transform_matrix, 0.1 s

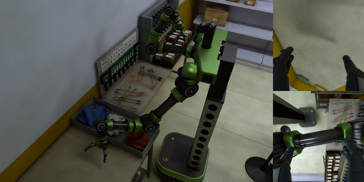R 276 -198 614, 0 0 -100, 100 0 0, 126, tips 0 -75 146, 12 74 147, -12 74 147. L 531 686 143, 33 34 -88, -94 6 -33, 126, tips 0 75 145, 12 -74 147, -12 -74 147. Base. Camera -43 1375 1490, 28 -69 -67, -92 -39 1
right matrix: 0.000 1.000 -0.003 0.276 1.000 0.000 -0.002 -0.198 -0.002 -0.003 -1.000 0.614; gripper: 0.126; thumb: 0.000 -0.075 0.146; index: 0.012 0.074 0.147; middle: -0.012 0.074 0.147
left matrix: 0.060 -0.941 0.334 0.531 -0.937 0.063 0.343 0.686 -0.344 -0.333 -0.878 0.143; gripper: 0.126; thumb: 0.000 0.075 0.145; index: 0.012 -0.074 0.147; middle: -0.012 -0.074 0.147
base: 0.000 0.000 0.000

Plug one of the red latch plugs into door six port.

right matrix: 0.000 1.000 -0.003 0.276 1.000 0.000 -0.002 -0.197 -0.002 -0.003 -1.000 0.618
left matrix: 0.060 -0.941 0.334 0.532 -0.937 0.062 0.343 0.686 -0.344 -0.333 -0.878 0.147
